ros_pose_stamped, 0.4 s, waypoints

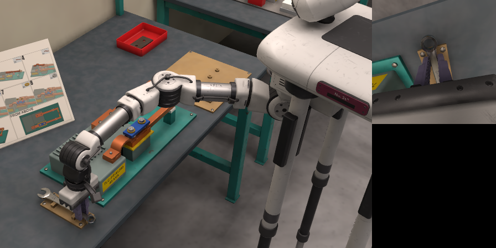R 480 610 880, 0 1 -100, -16 99 1, 16. Base. Camera -383 1175 2044, 51 -59 -63, -73 -68 5
pose: {position: {x: 0.4797, y: 0.6101, z: 0.8799}, orientation: {x: 0.081, y: -0.997, z: -0.005, w: 0.002}}
gripper: {position: 0.0163}
base: {forward: 0.0000, left: 0.0000, turn_left: 0.000}

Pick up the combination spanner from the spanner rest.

pose: {position: {x: 0.4797, y: 0.6101, z: 0.8930}, orientation: {x: 0.081, y: -0.997, z: -0.005, w: 0.002}}
gripper: {position: 0.0001}
base: {forward: 0.0001, left: 0.0000, turn_left: 0.000}
